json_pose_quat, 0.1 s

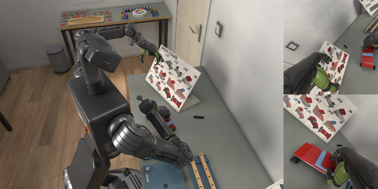R 359 24 84, 3 0 -100, 100 6 3, 16, tips 17 25 107, 18 67 108, 6 45 62, -10 42 56, -22 42 51. L 444 269 327, 0 0 -100, -77 64 0, 75, tips 15 -2 124, 24 -92 125, 6 -92 125, -10 -40 66, -21 -40 59. Base. Camera -133 -657 1061, 35 65 -68, 85 -52 -5
{"right": {"position": [0.359, 0.024, 0.084], "rotation": [0.010, 0.687, 0.726, 0.008], "gripper": 0.016, "thumb": [0.017, 0.025, 0.107], "index": [0.018, 0.067, 0.108], "middle": [0.006, 0.045, 0.062], "ring": [-0.010, 0.042, 0.056], "little": [-0.022, 0.042, 0.051]}, "left": {"position": [0.444, 0.269, 0.327], "rotation": [0.002, 0.423, -0.906, 0.000], "gripper": 0.075, "thumb": [0.015, -0.002, 0.124], "index": [0.024, -0.092, 0.125], "middle": [0.006, -0.092, 0.125], "ring": [-0.010, -0.040, 0.066], "little": [-0.021, -0.040, 0.059]}, "base": [0.000, 0.000, 0.000]}

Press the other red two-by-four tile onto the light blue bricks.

{"right": {"position": [0.360, 0.024, 0.084], "gripper": 0.001, "thumb": [0.018, 0.033, 0.104], "index": [0.019, 0.059, 0.104], "middle": [0.007, 0.045, 0.063], "little": [-0.021, 0.042, 0.051]}}
